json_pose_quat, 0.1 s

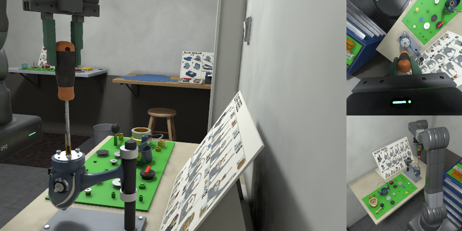R 485 -289 336, -3 2 -100, 67 75 0, 31. Base. Camera 747 -768 373, -13 96 -25, 99 15 5
{"arm": {"position": [0.485, -0.289, 0.336], "rotation": [0.018, -0.357, -0.934, -0.006], "gripper": 0.031}, "base": [0.000, 0.000, 0.000]}

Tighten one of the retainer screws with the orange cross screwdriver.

{"arm": {"position": [0.485, -0.289, 0.332], "gripper": 0.001}}
